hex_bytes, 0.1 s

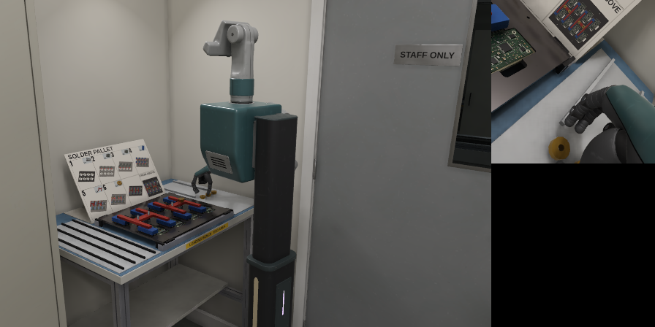R -191 631 1859, 0 100 0, -94 0 33, 42, tips 15 18 124, 24 75 125, 6 76 125, -10 40 66, -22 39 59. Base. Camera 669, 1 26 97, 100 -2 0

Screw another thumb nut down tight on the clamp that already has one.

8008008328008008009587FF8208008007E08008007E0800800800800800800800800800800
